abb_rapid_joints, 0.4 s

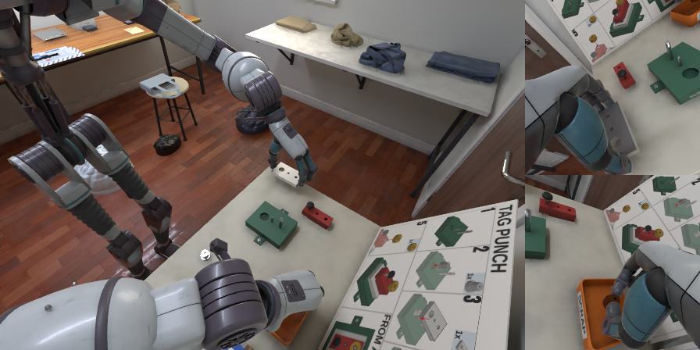R joints 70 43 -69 92 64 -50 4, 755 -132 46, 0 0 -100, 74 67 0, 4, tips 24 40 133, 27 73 135, 9 56 78. L joints 34 49 -34 120 31 -68 34, 616 222 51, 4 -1 -100, -97 22 -4, 89, tips 22 -4 153, 30 -112 155, 5 -113 155. Torso joints 536. Base. Camera 750 -295 607, -26 62 -74, 91 42 3
T_ROB_R: MoveAbsJ [70.2,43.1,-69.1,91.9,63.6,-50.2,3.6], vmax, fine, tool0;
T_ROB_R: g_MoveTo 4.1;
T_ROB_R: Set_thumb [24.5,40.1,132.7];
T_ROB_R: Set_index [26.9,73.0,134.9];
T_ROB_R: Set_middle [8.8,56.1,78.4];
T_ROB_L: MoveAbsJ [34.2,49.1,-34.4,119.5,31.5,-68.4,34.1], vmax, fine, tool0;
T_ROB_L: g_MoveTo 88.7;
T_ROB_L: Set_thumb [21.7,-3.7,153.4];
T_ROB_L: Set_index [29.7,-112.4,154.7];
T_ROB_L: Set_middle [5.5,-113.1,154.7];
Set_torso [536.5];
Set_base [0.0,0.0,0.0];

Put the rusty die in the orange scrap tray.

T_ROB_R: MoveAbsJ [69.5,43.0,-69.2,91.8,62.6,-49.6,4.3], vmax, fine, tool0;
T_ROB_R: g_MoveTo 0.0;
T_ROB_R: Set_thumb [24.5,45.5,130.5];
T_ROB_R: Set_index [27.9,67.5,132.4];
T_ROB_R: Set_middle [8.8,56.2,78.3];
T_ROB_L: g_MoveTo 74.0;
T_ROB_L: Set_thumb [23.1,-24.7,153.4];
T_ROB_L: Set_index [30.0,-99.7,155.2];
T_ROB_L: Set_middle [5.6,-107.2,154.5];
Set_base [0.1,0.0,0.0];
